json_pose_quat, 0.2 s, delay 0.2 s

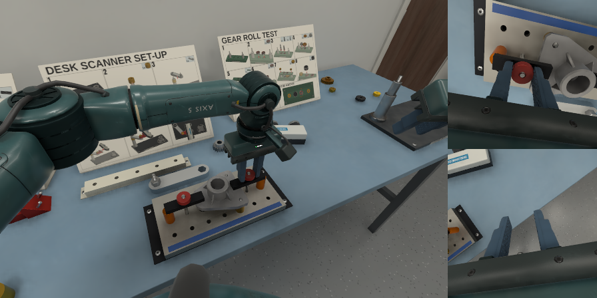R 400 -406 235, 49 -7 -87, -14 -99 0, 34. L 446 -111 93, 0 0 -100, -27 96 0, 28. Base. Camera 112 -10 483, 73 -9 -67, -12 -99 0
{"right": {"position": [0.400, -0.406, 0.235], "rotation": [0.018, 0.964, -0.068, 0.257], "gripper": 0.034}, "left": {"position": [0.446, -0.111, 0.093], "rotation": [0.002, 0.135, -0.991, -0.001], "gripper": 0.028}, "base": [0.000, 0.000, 0.000]}

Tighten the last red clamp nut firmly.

{"left": {"position": [0.446, -0.110, 0.091], "rotation": [0.001, -0.294, -0.956, -0.006], "gripper": 0.000}}
